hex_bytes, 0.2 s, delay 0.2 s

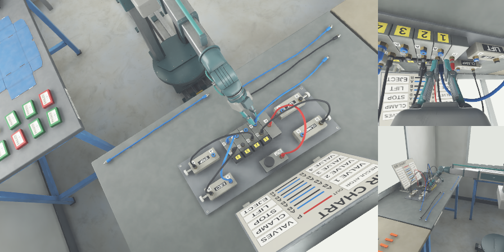R 65 972 344, 41 82 -40, 69 0 72, 12. Base. Camera 1066, -18 93 32, 98 19 0

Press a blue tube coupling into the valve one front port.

800800800800800800FFF800800800
